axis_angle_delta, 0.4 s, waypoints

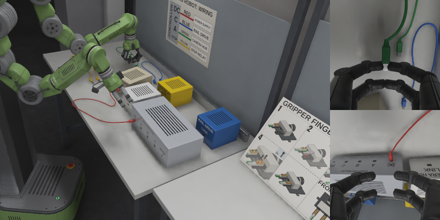R 534 -139 957, 48 7 -87, -41 90 -15, 30, tips 18 -23 130, 18 23 131, -18 23 130, -18 -23 131. L 492 422 866, 8 4 -100, 89 44 9, 2, tips 18 10 130, 18 -9 130, -18 -6 129, -18 6 129. Base. Camera 704 -1273 1726, 0 82 -57, 100 4 7

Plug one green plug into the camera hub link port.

right position: 0.0 0.0 0.0; gripper: 3.0; thumb: 0.0 0.1 0.0; index: 0.0 0.0 0.0; middle: 0.0 0.0 0.0; ring: 0.0 0.0 0.0
left position: 0.1 0.0 1.3; rotation: -0.60 0.80 0.04 0.4; gripper: 0.0; thumb: 0.0 -0.6 -0.4; index: 0.0 1.1 -0.7; middle: 0.0 0.9 -0.6; ring: 0.0 -0.9 -0.6
base: 0.0 0.0 0.0
